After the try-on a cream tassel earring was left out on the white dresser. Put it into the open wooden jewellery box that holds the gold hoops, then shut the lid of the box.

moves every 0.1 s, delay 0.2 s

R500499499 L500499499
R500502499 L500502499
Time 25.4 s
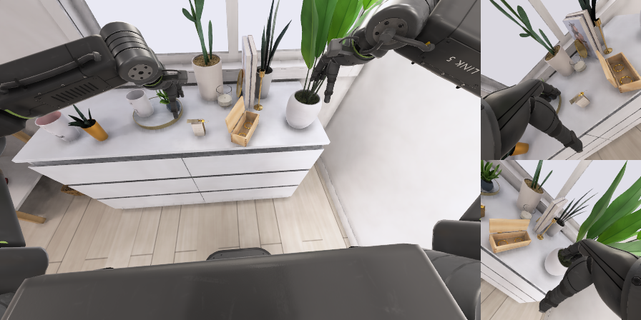C557 R553560354500600500493500600081t513490603i518589604m503590605r489590602l476588586e614534286 L452574356500600500507500400081t513510603i518411604m503410605r489410602l476412586e391540289

R500508499e499508501 L500508499e501509501
R500516499e499517501 L500516499e501518501
R500525499e499526501 L499525499e500526500
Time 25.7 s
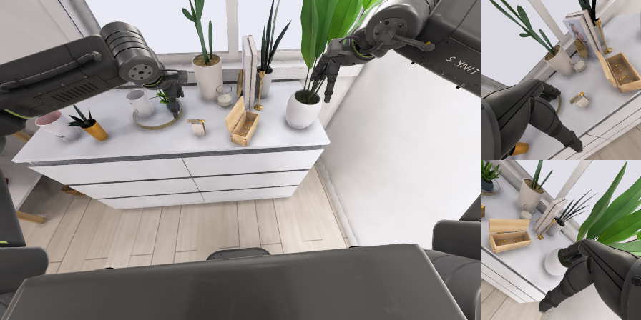C557 R553560354500600500493500600081t513490603i518589604m503590605r489590602l476588586e614534286 L452574356500600500507500400081t513510603i518411604m503410605r489410602l476412586e392540289

R499532499e500531501 L499532499e500531500
R499535499e500533501 L499535499e500533500
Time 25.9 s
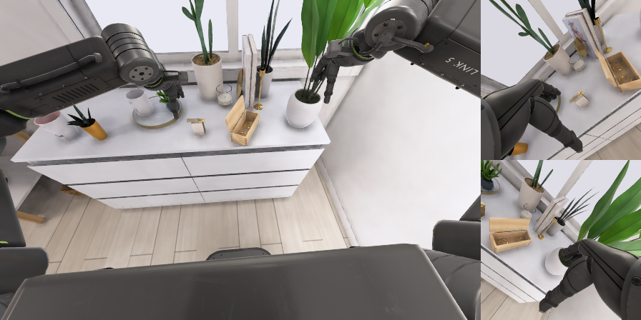C557 R553560354500600500493500600081t513490603i518589604m503590605r489590602l476588586e614534286 L452574356500600500507500400081t513510603i518411604m503410605r489410602l476412586e392540289

R499534498e500532501 L500534499e500533501
R500529498e500529501 L500530499e501530501
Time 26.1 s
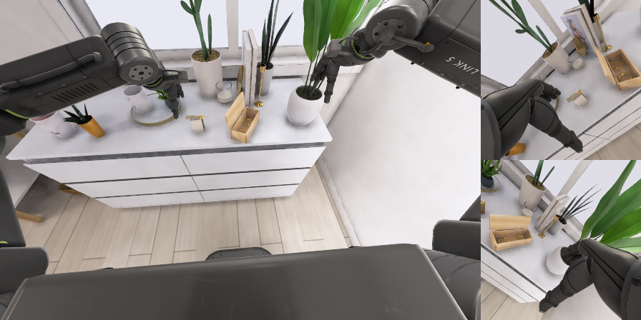C557 R553560354500600500493500600081t513490603i518589604m503590605r489590602l476588586e614534286 L452574356500600500507500400081t513510603i518411604m503410605r489410602l476412586e391540289

R500525499e500526501 L500526498e501527501
R500522499e499524501 L500523498e501524501
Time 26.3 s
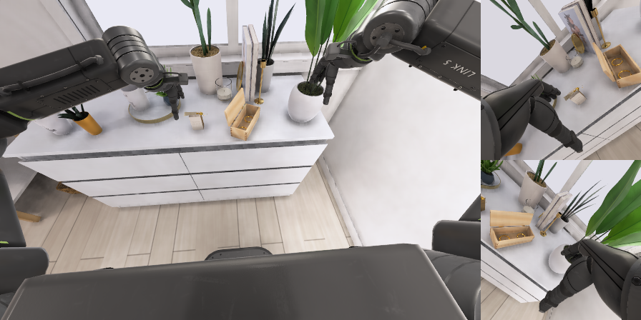C557 R553561354500600500493500600081t513490603i518589604m503590605r489590602l476588586e614535286 L452576356500600500507500400081t513510603i518411604m503410605r489410602l476412586e391540289

R500523499e499525501 L500523499e501525500
R499521499e498526501 L500521499e501525501
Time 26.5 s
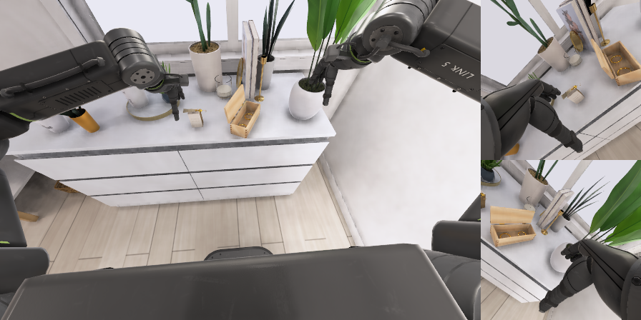C557 R553562354500600500493500600081t513490603i518589604m503590605r489590602l476588586e614535286 L452576356500600500507500400081t513510603i518411604m503410605r489410602l476412586e391541289

R500515499e498520502 L500515499e501519501
hold
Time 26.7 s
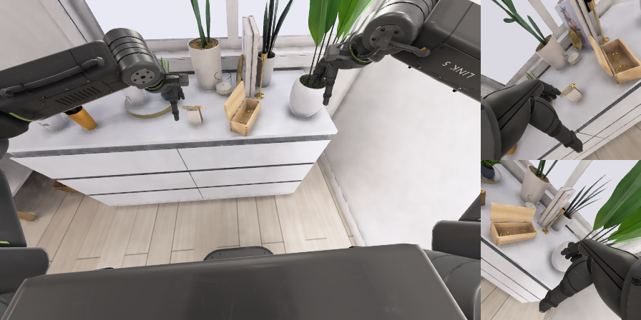C557 R553561354500600500493500600081t513490603i518589604m503590605r489590602l476588586e614535286 L452576356500600500507500400081t513510603i518411604m503410605r489410602l476412586e391540289

hold
hold
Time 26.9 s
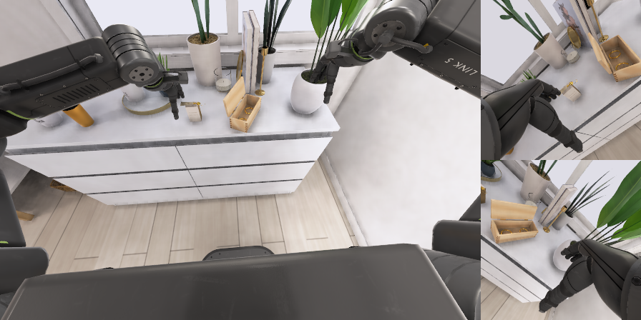C557 R553560354500600500493500600081t513490603i518589604m503590605r489590602l476588586e614534286 L452575356500600500507500400081t513510603i518411604m503410605r489410602l476412586e392540289

hold
hold
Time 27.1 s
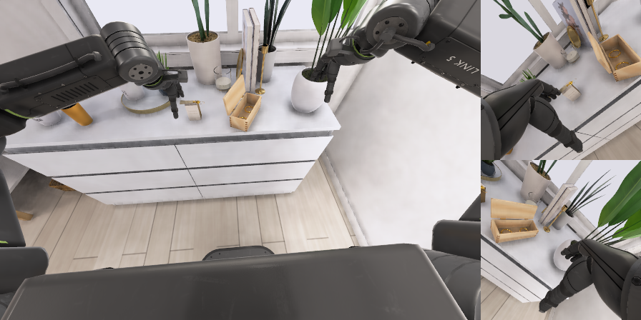C557 R553560354500600500493500600081t513490603i518589604m503590605r489590602l476588586e614534286 L452574356500600500507500400081t513510603i518411604m503410605r489410602l476412586e392539289

R499500499
Li499500500m500507500r500502500
Li497500500m500525495r500521501l501508504
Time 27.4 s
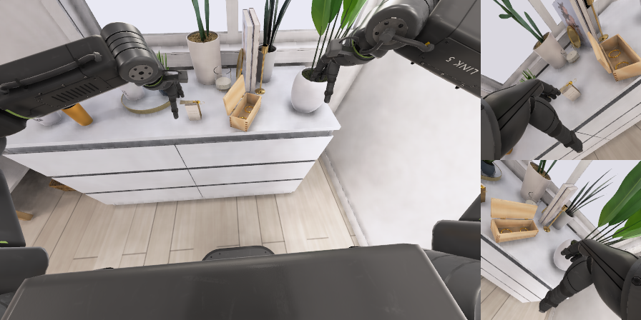C557 R553560354500600500493500600081t513490603i518589604m503590605r489590602l476588586e614535286 L452574356500600500507500400081t513510603i518411604m503410605r489410602l476412586e392540289

Li496500500m501545478r501546487l503534504
Li496500500m502544461r502550465l506553486
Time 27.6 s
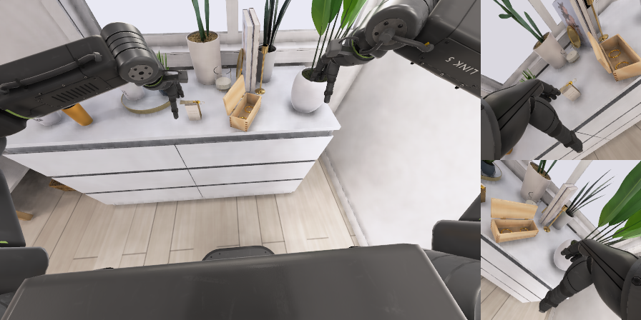C557 R553560354500600500493500600081t513490603i518589604m503590605r489590602l476588586e614535286 L452574356500600500507500400081t513510603i517411604m503415605r489412602l476412586e392540289

Lm501526464r502534455l505544465
Lr501512467l502522464
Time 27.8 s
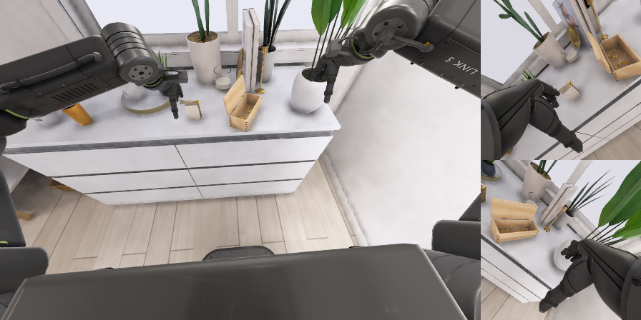C557 R553560354500600500493500600081t513490603i518589604m503590605r489590602l476588586e614535286 L452574356500600500507500400069t513510603i515411604m505447593r490445597l478434592e392540289

Ll500502478
Lm500501497r500500496l500500493
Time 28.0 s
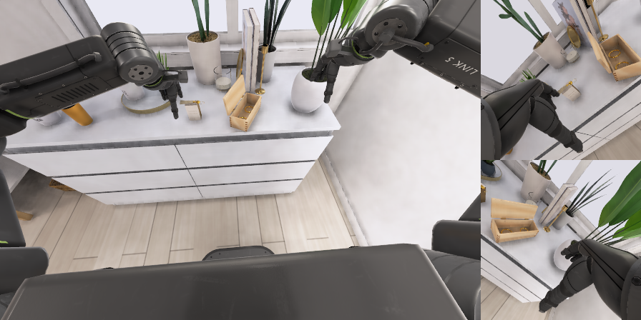C557 R553560354500600500493500600081t513490603i518589604m503590605r489590602l476588586e614535286 L452574356500600500507500400061t513510603i513412604m505463567r491466564l482467566e392540289

L499500500502500499500t500497501i500503501r500500498l501499495
L495504505507502497500t500492501i500509501l501500497e492503492
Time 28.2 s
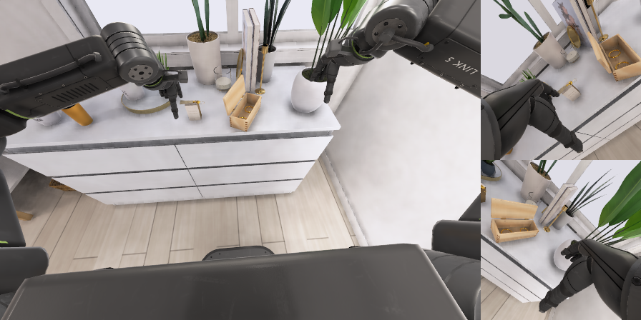C557 R553560354500600500493500600081t513490603i518589604m503590605r489590602l476588586e614535286 L452574356500600500507500400060t513511603i513412604m505463564r491467557l481467554e392540289

L491508510514504495500t500489501i500512501
L488510513518506493500t500488501i500510500
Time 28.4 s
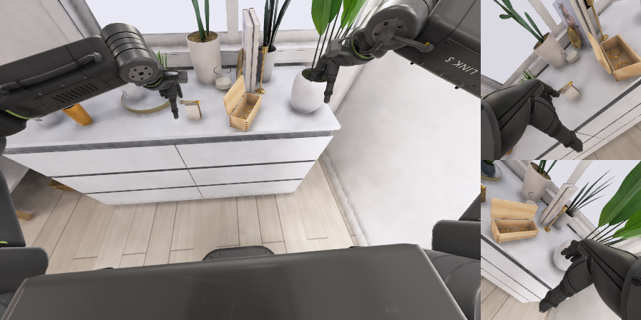C557 R553560354500600500493500600081t513490603i518589604m503590605r489590602l476588586e614535286 L452574356500600501507501400058t513509604i513414605m505464562r491466556l482467551e391540289

L487511514521507492500t500489500
L486511515521507492500t500489500i500506499
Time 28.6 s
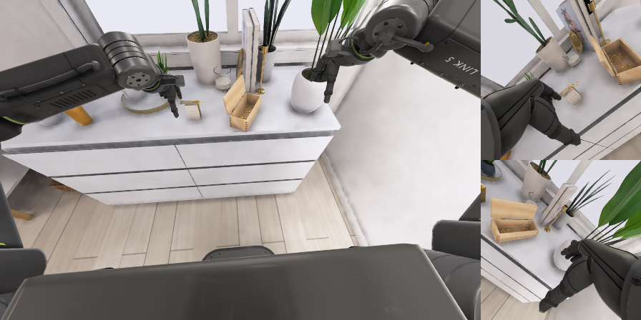C557 R553560354500600500493500600081t513490603i518589604m503590605r489590602l476588586e614535286 L451576358503600508505508400045t513501605i513424607m505464562r491467555l482467550e389540287

L486512515522507492500t500497500i500502500
L486511515522507492500t501484499i501517499m500500498r500499498l500500498
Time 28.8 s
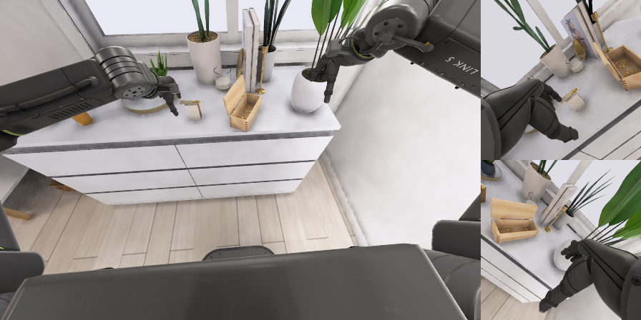C557 R553560354500600500493500600081t513490603i518589604m503590605r489590602l476588586e614535286 L449577361508598519502519402037t513495605i513426606m505464562r491467555l482467550e386543284

L485511515522507492500t500498500i500503500m500500501r500499500l500500499
L485511516522507491500t500498500i500501500m500500501r500500501l500500501
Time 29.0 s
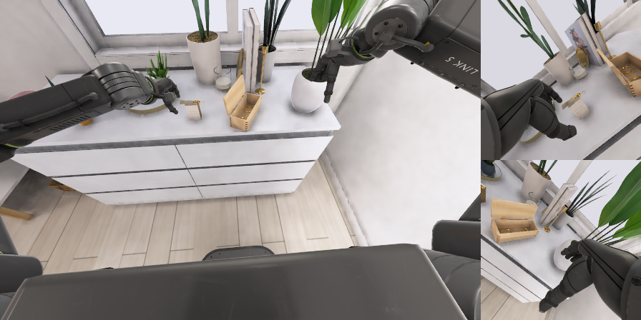C557 R553560354500600500493500600081t513490603i518589604m503590605r489590602l476588586e614535286 L447579364513594530499531405033t513492605i513429606m505464562r491467555l482467550e384547280

L485512516522507491500l500500501
L486512516522507492500
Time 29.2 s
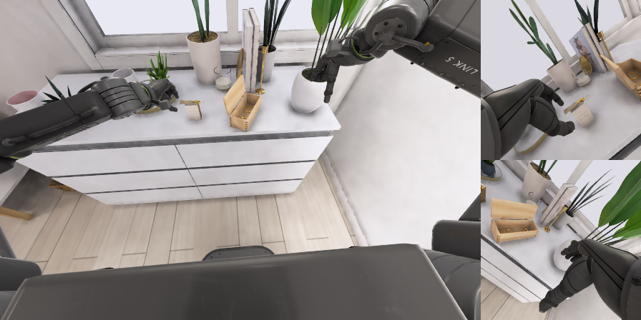C557 R553560354500600500493500600081t513490603i518589604m503590605r489590602l476588586e614535286 L445581367519589541497542409023t513485605i513436606m505464562r491466555l482467549e381550277

L486513515522507492500
L487513516522507492500
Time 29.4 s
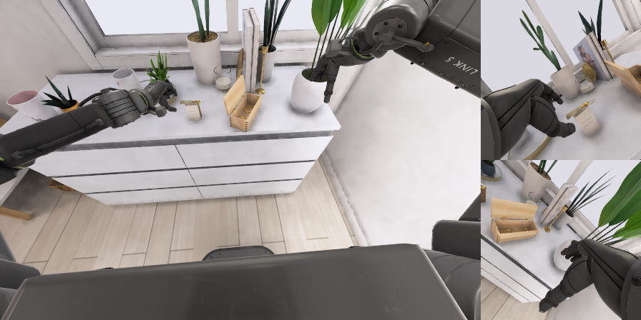C557 R553560354500600500493500600081t513490603i518589604m503590605r489590602l476588586e614535286 L443582371525583550496553415027t513488605i513433606m505464563r491466556l482467550e380554274

L488514516522507492500
L489515516522507492500
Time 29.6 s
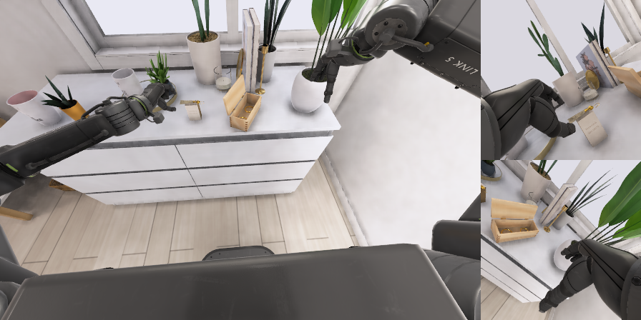C557 R553560354500600500493500600081t513490603i518589604m503590605r489590602l476588586e614535286 L441584374530575559496563422027t513488605i513433606m505464563r491466556l482467550e379559272

L490516516522507492500
L489519516521506492500
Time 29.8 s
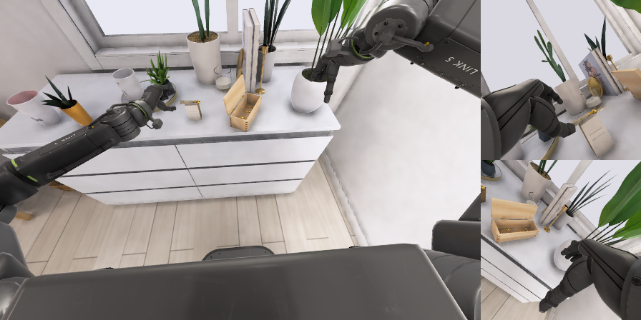C557 R553560354500600500493500600081t513490603i518589604m503590605r489590602l476588586e614535286 L440585377536566566495572430027t513488605i513433606m505464563r491466556l482467550e380566270

L485523515520505491500e575599493
L484529513520504491500e590589499
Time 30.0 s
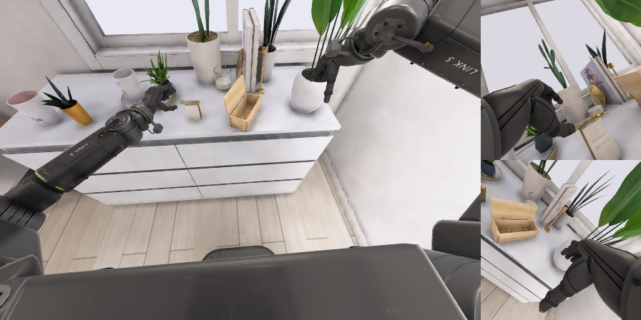C557 R553560354500600500493500600081t513490603i518589604m503590605r489590602l476588586e614535286 L440586380542556571495580440027t513488605i513433606m505464563r491466556l482467550e384578269

L486532510518503491500e588567507
L492526506513502493500
